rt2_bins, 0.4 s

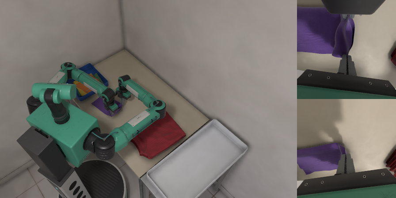R 537 4 66, -25 2 -97, -8 -100 0, 3. L 425 15 66, 0 0 -100, -23 -97 0, 2. Base. Camera -304 -755 1543, 52 33 -79, 53 -85 0

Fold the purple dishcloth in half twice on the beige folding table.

0 130 141 145 128 128 122 243 129 142 146 128 128 139 255 128 128 128
